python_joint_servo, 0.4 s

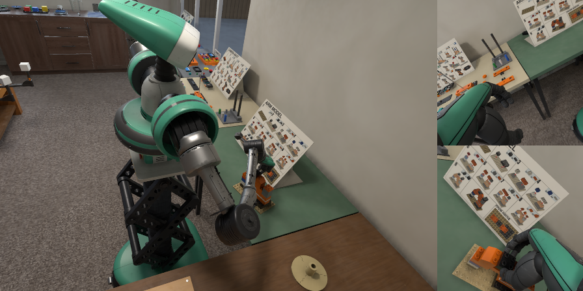R joints 16 60 -35 135 33 -71 47, 376 -162 141, -4 4 -100, 98 22 -4, 25, tips 15 26 124, 25 66 126, 6 66 125, -10 43 56, -22 41 51. L joints 13 134 -97 121 55 41 36, 114 503 143, 3 -17 -98, -100 2 -3, 50, tips 15 -14 124, 24 -79 125, 7 -79 125, -10 -40 66, -21 -39 59. Torso joints 340. Base. Camera -194 -785 884, 40 69 -60, 90 -42 11
right.servo_j([0.272, 1.039, -0.620, 2.363, 0.571, -1.242, 0.815])
right.gripper.move(0.025)
right.move_thumb(0.015, 0.026, 0.124)
right.move_index(0.025, 0.066, 0.126)
right.move_middle(0.006, 0.066, 0.125)
right.move_ring(-0.010, 0.043, 0.056)
right.move_little(-0.022, 0.041, 0.051)
left.servo_j([0.221, 2.343, -1.698, 2.114, 0.966, 0.714, 0.631])
left.gripper.move(0.050)
left.move_thumb(0.015, -0.014, 0.124)
left.move_index(0.024, -0.079, 0.125)
left.move_middle(0.007, -0.079, 0.125)
left.move_ring(-0.010, -0.040, 0.066)
left.move_little(-0.021, -0.039, 0.059)
torso.move(0.340)
base.move(0.000, 0.000, 0.000)

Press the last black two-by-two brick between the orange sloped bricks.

right.servo_j([0.245, 1.064, -0.595, 2.356, 0.604, -1.187, 0.818])
right.gripper.move(0.010)
right.move_thumb(0.018, 0.056, 0.113)
right.move_index(0.022, 0.050, 0.121)
right.move_middle(0.006, 0.051, 0.119)
